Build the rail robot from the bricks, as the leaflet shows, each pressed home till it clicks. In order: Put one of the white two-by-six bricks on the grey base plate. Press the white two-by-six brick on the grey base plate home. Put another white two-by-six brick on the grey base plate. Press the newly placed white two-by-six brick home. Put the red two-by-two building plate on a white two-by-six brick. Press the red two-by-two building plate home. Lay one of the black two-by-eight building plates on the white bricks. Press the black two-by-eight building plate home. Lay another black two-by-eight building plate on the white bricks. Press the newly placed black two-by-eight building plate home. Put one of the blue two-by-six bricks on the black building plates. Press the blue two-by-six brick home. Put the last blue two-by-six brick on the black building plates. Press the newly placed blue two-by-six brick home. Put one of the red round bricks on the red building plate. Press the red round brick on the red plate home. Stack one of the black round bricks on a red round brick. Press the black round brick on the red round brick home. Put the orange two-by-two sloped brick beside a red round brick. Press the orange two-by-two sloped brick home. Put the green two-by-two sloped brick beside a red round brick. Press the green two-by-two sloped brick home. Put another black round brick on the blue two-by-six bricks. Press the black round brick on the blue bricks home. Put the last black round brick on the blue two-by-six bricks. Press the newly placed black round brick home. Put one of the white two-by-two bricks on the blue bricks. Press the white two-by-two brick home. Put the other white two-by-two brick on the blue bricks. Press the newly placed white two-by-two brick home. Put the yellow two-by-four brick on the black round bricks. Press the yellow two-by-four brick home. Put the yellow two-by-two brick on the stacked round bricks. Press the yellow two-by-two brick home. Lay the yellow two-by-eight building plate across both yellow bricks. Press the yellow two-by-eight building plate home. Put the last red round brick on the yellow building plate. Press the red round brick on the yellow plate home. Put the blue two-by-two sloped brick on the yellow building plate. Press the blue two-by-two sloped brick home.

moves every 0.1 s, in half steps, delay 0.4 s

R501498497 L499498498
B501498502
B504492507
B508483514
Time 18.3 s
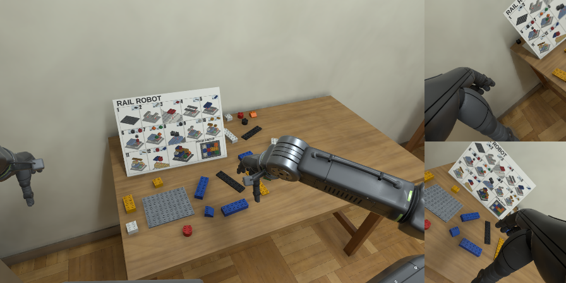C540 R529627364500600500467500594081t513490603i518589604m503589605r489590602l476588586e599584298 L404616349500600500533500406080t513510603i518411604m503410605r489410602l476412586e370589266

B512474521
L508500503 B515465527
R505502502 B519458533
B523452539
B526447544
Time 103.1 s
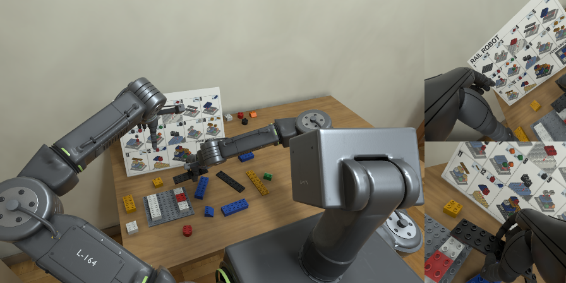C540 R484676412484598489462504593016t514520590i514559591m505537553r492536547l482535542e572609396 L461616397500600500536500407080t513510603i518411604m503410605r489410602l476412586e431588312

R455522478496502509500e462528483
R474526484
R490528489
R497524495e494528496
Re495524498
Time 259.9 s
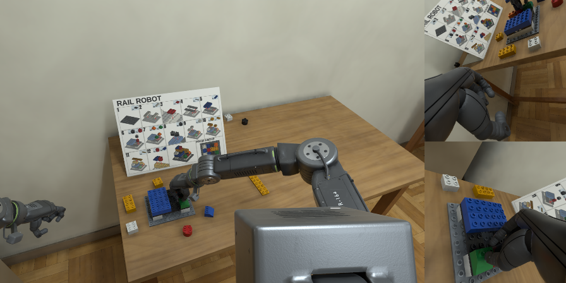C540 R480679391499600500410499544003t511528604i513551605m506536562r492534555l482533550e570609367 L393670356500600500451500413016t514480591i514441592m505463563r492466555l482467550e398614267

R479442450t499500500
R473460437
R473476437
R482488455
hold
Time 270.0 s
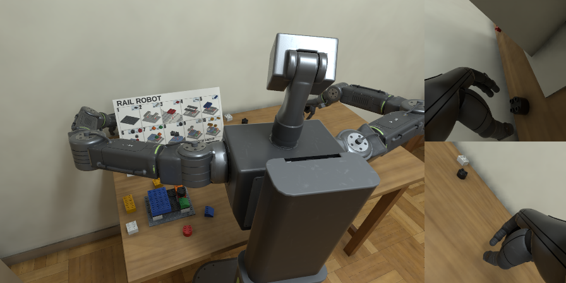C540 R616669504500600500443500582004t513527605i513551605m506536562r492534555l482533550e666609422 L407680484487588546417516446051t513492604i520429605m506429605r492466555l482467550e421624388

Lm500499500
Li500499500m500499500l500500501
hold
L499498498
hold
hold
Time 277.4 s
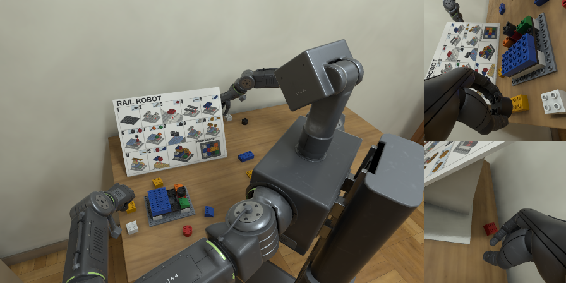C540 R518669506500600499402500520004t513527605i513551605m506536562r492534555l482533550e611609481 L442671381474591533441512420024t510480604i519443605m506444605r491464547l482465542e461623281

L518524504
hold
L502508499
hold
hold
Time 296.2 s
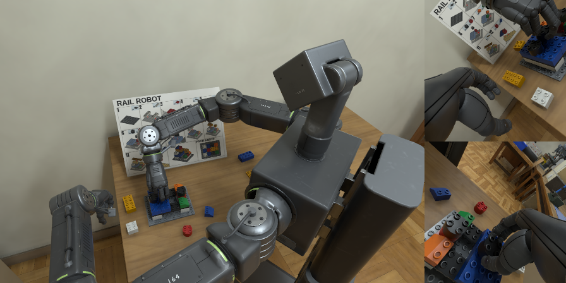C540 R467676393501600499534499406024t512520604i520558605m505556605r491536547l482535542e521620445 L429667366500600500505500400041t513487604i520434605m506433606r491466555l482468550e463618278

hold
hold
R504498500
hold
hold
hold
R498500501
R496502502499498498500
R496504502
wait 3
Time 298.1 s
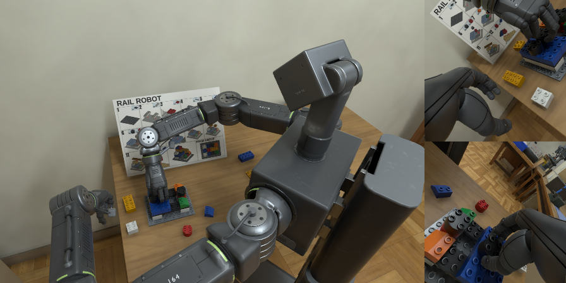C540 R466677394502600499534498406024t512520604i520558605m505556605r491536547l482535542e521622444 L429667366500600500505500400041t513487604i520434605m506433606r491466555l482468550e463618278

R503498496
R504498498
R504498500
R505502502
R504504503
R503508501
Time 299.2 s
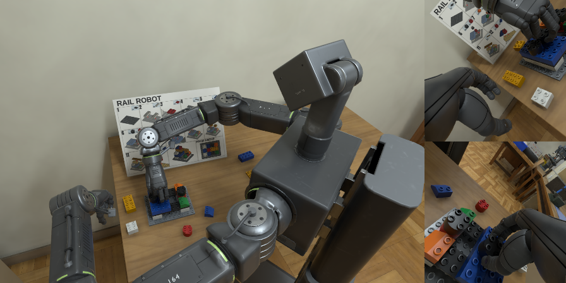C540 R466678394502600499534498406024t512520604i519557605m505556605r491536547l482535542e521622444 L429667366500600500505500400041t513487604i520434605m506433606r491466555l482468550e463618278

R503504501t501520494i499489497m500491497
R503502501t500507499i500496499m500497499
R504500503t500499500i500501500m500501500
Rt500499500i500501500m500501500
Rt500498500i499502500m500502500
R503498501t500498500i500502500m500502500
R504486498t500494500i500505500m500505500r500500501l500499501
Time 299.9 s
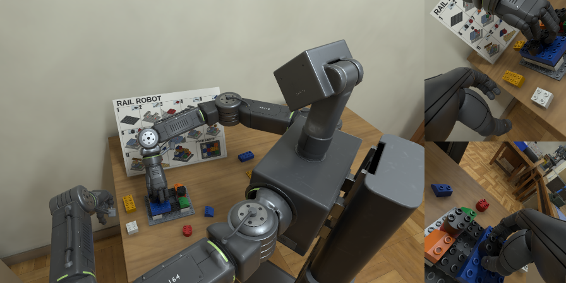C540 R466678394502600499534498406026t512519604i520558605m504557605r491536547l482535542e521622444 L429667366500600500505500400041t513487604i520434605m506433606r491466555l482468550e463618278

R503474496t501492500i500507500m501508500r500498503l501498502
R504464498t501495500i500505500m501506500r500499505l500499503
R504462496t500499500r500499503l501498504
R512472476501500502500t500501500r500500502l500499505
R520484456502500504500i501500500r500500502e499484498
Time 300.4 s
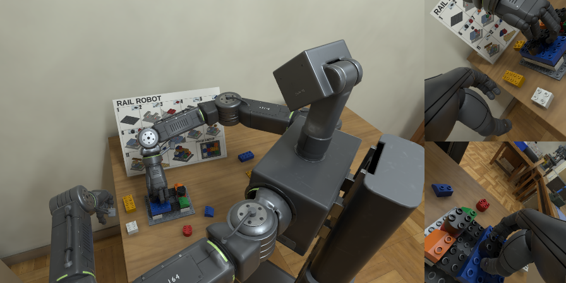C540 R466677394502600499534498406035t512514604i519563605m504561605r491535548l482535543e521622445 L429667366500600500505500400041t513487604i520434605m506433606r491466555l482468550e463618278

R520496456
R513502473r500500502
R506508490r500500502l501500501
R502512499500500500500
R503516501
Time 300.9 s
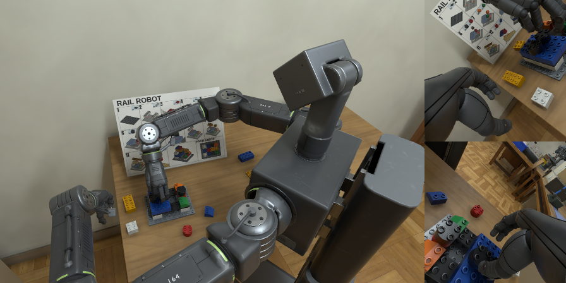C540 R468672389500600500534499406042t513512604i520566605m505566605r491534553l482533549e521618445 L429667366500600500505500400041t513487604i520434605m506433606r491466555l482468550e463618278

R504520503r500500501
R504522503
R501522502
R501522502
R501520502
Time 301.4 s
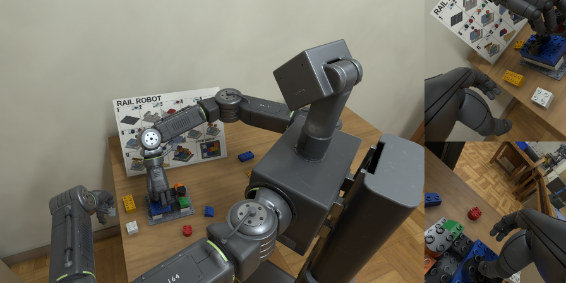C540 R468674387500600500534500406042t513512604i520566605m505566605r491534555l482533550e521619444 L429667366500600500505500400041t513487604i520434605m506433606r491466555l482468550e463618278

R502512504t500501501
R500498504
R500480509
R496464515t500500501
R491458536e501478506
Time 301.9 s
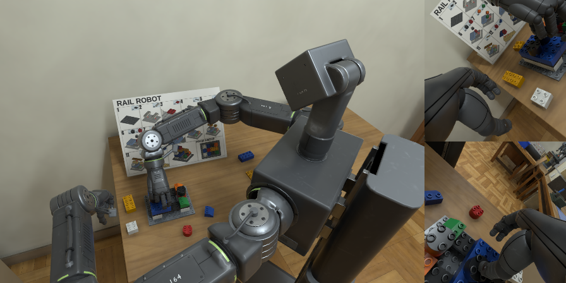C540 R468675387499600502534502406042t513512604i520566605m505566605r491534555l482533550e520620444 L429667366500600500505500400041t513487604i520434605m506433606r491466555l482468550e463618278

R488466555e502470508
R485478564e503476505
R485486559e502484504
R491492540e500494500
Re499498498
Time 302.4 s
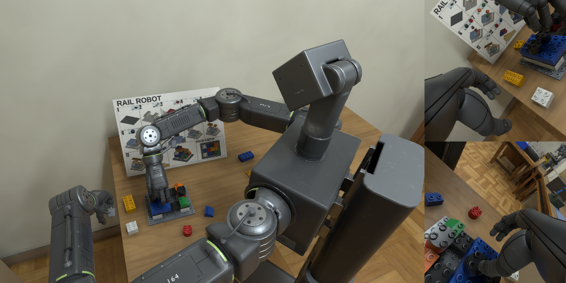C540 R467670391500600500534500406041t513513605i520566605m505566605r491534555l482533550e521617446 L429667366500600500505500400041t513487604i520434605m506433606r491466555l482468550e463618278

hold
hold
hold
R518490522499508503500
R537482546498516505500t500499499i500501500m500501500
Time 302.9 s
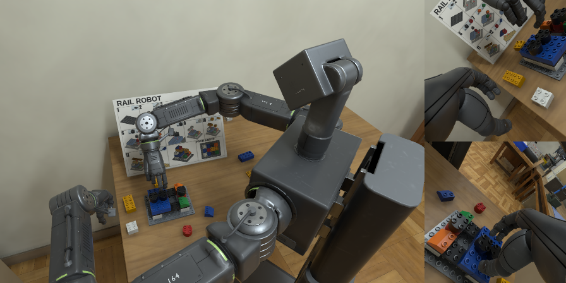C540 R464668400500600500534500406041t513513605i520566605m505566605r491534555l482533550e522614447 L429667366500600500505500400041t513487604i520434605m506433606r491466555l482468550e463617278

R564468582496528511500e583472608
R583460606495536512500t500499500e619466626
R592452620494540514500e641464624
R593448623493542513500t500499500e653472609
R593446623493542513500e659478590
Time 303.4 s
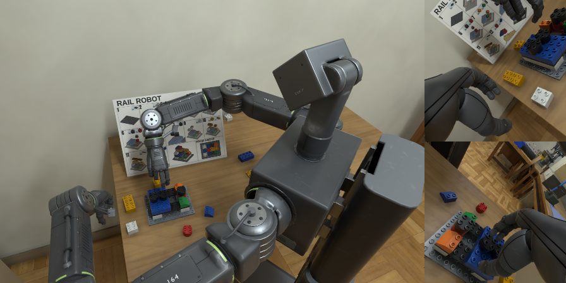C540 R468666406497600499527500404042t513512604i520567605m505567605r491534555l482533550e528612456 L428667366500600500505500400041t513487604i520434605m506433606r491466555l482468550e463617278

R593446623493542513500i500501500e665490574
R594448625493542513500e665494556
R595448627493542513500m500501500e670498540
R597448626493542513500e664502523
R596444624494542514500t500499500e657508509
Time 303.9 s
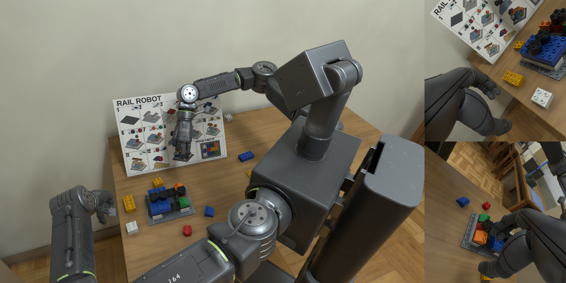C540 R486655431486599498497497400043t513511604i520567605m505567605r491534555l482533550e560606479 L429667366500600500505500400041t513487604i520434605m506433606r491466555l482468550e463618278

R597444621494542514500e652510495
R598444623494544514500i500501500e642514484
R597448626493544513500e627514476
R594450629493542513500m500501500
R593452632493542513500
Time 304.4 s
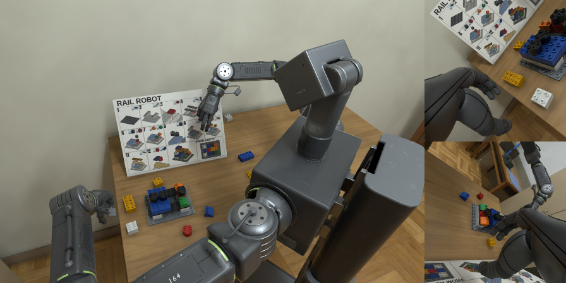C540 R505644458475597499468490406045t512511604i520568605m505568605r491534555l482533550e595607484 L429667366500600500505500400041t513487604i520434605m506433606r491466555l482468550e463618278

R594454634496542513500t500499500
R596458633496544513500
R592470633497544513500
R575504630499542507500
R552546621505538502500
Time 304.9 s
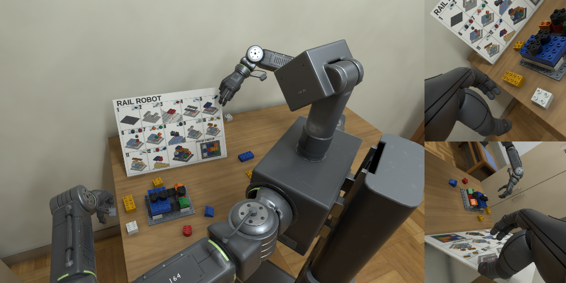C540 R524634485465594503442481420046t512510604i520569605m505569605r491534555l482533550e618610479 L429667366500600500505500400041t513487604i520434605m506433606r491466555l482468550e463618278

R519592605511530495500
R494624586514522488500
R478642572517516485500
R472646564517514485500e451506523 Le497500499
R470648560517514485500
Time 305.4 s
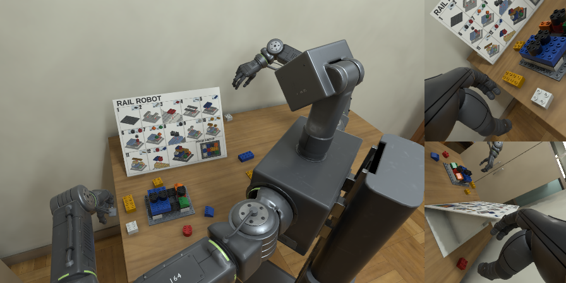C540 R537637511463592513424478439046t512510604i520569605m505569605r491534555l482533550e625613475 L429667366500600500505500400041t513487604i520434605m506433606r491466555l482468550e463618278

R469642558517514485500
R474624551515512486500
R480596539512508489500
R489558523510506493500
R496528511
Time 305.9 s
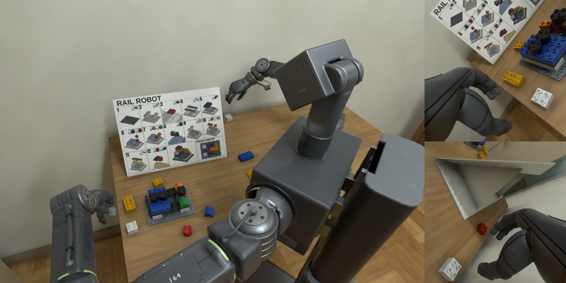C540 R532667526475593526416492446046t512510604i520569605m505569605r491534555l482533550e615615480 L429667366500600500505500400041t513487604i520434605m506433606r491466555l482468550e463618278

hold
hold
R499498498500500500500
hold
hold
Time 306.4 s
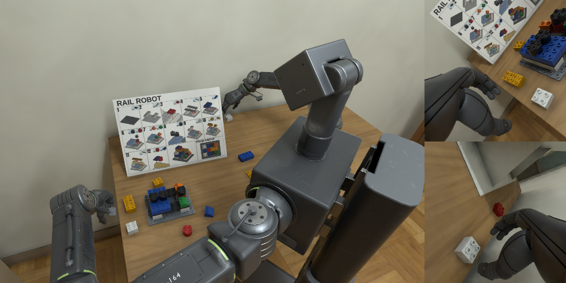C540 R529680531481593532414499450046t512510604i520569605m505569605r491534555l482533550e608618482 L429667366500600500505500400041t513487604i520434605m506433606r491466555l482468550e463618278

R502512499
R504526498
R504540498
R504544498
R502544499
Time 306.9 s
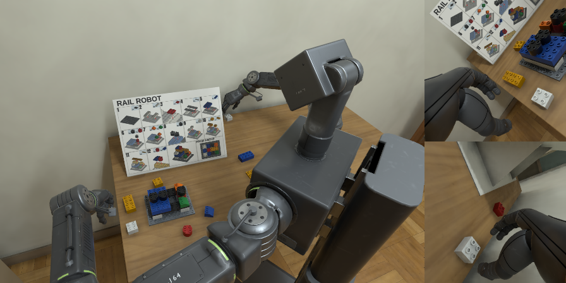C540 R529680531481593532414499450046t512510604i520569605m505569605r491534555l482533550e608618482 L429667366500600500505500400041t513487604i520434605m506433606r491466555l482468550e463618278

R502538499t500503500i500497500m500498500
R501526497t500506500i500495500m500496500
R501514497i500495500m500496500
Rt500504500i500495500m500496500
Rt500504500i500495500m500496500
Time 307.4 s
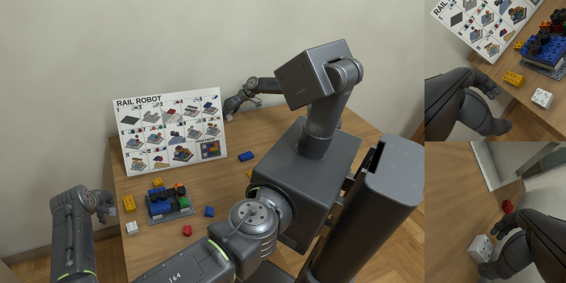C540 R529689532481593532414499450046t512510604i520568605m505569605r491534555l482533550e605621482 L429667366500600500505500400041t513487604i520434605m506433606r491466555l482468550e463618278

Ri500495500m500496500
Rt500504500i500495500m500496500
R502488499i500495500m500496500
R502474499t500499500i499500500m500496500e501482502
R502456499m500496500e505480502
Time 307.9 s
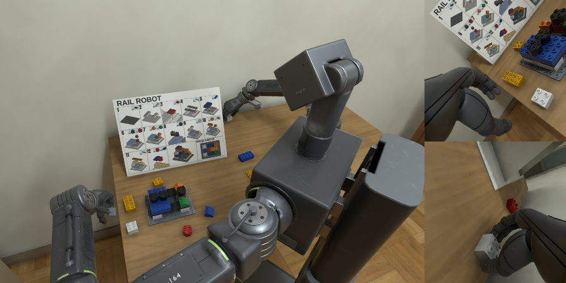C540 R529691532481593532414499450032t513517604i520560605m505562605r491534555l482533550e605622482 L429667366500600500505500400041t513487604i520434605m506433606r491466555l482468550e463618278

R501444497t501506499i499496499m500499500e511476499
R500446496t501518496i499491498m500495498r500500498l500500498
R499454498t502527492i499487496m500491496
R499472498t502527491i499486496m499489495r500500498l501500498
Ri498485496m499488496r500500498l501500498
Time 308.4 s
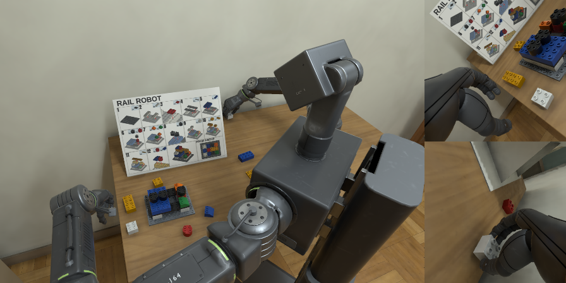C540 R529685532481593532414500450030t513516604i520558605m505558605r491534555l482533550e606619482 L429667366500600500505500400041t513487604i520434605m506433606r491466555l482468550e463618278

Rr500500498
Rt503526492r500500498l500500498
Rm500488495r500500498l500500498
hold
Rr500500498l500501498
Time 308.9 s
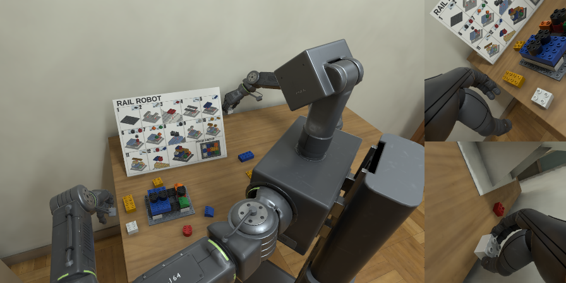C540 R529679531481593532414500450026t512519604i519558605m505558605r492534552l483533547e608618482 L429667366500600500505500400041t513487604i520434605m506433606r491466555l482468550e463618278

hold
R499498498
Rm499489496r500501498l500501499
hold
R501498497
hold
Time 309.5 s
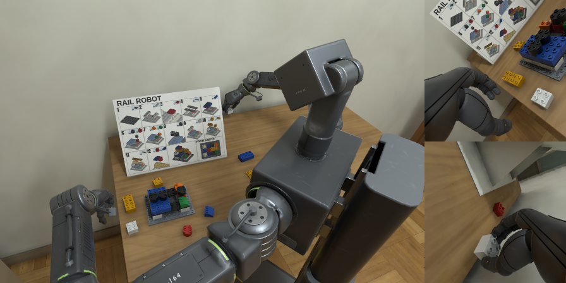C540 R529679531481593532414499450026t512519604i519557605m506558605r492534549l482534544e608618482 L429667366500600500505500400041t513487604i520434605m506433606r491466555l482468550e463618278

hold
R488472490500502500500
R472444480499502498500
R449406465
R435384455500502496500
R426368446e473452505
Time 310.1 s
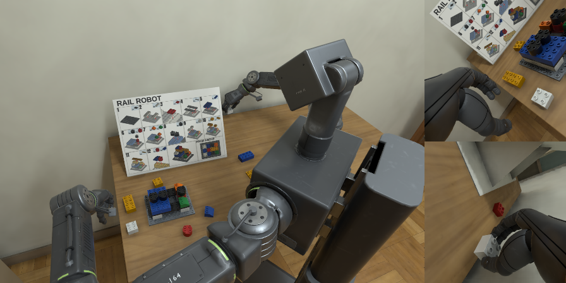C540 R529679531481593532414500450026t512519604i519557605m505558605r492535548l482534543e608617482 L429667366500600500505500400041t513487604i520434605m506433606r491466555l482468550e463618278

R425362444500502496500
R428362447
R430364450498502496500
R431366452498502496500
R431368447500502496500e436438497
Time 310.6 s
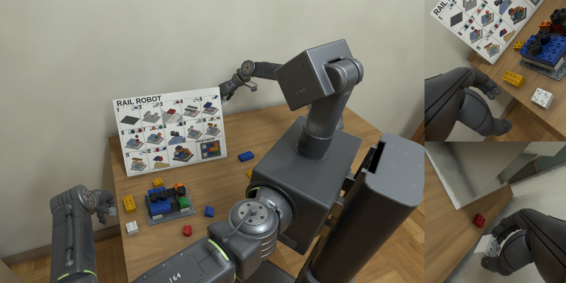C540 R517659524483593532413501451026t512519604i519557605m505558605r492535548l482534543e604609483 L429667366500600500505500400041t513487604i520434605m506433606r491466555l482468550e463618278

R428376433e436436492
R425384417504500498500e433430487
R425400401504500498500
R428416388506502499500
R434440374506502499500
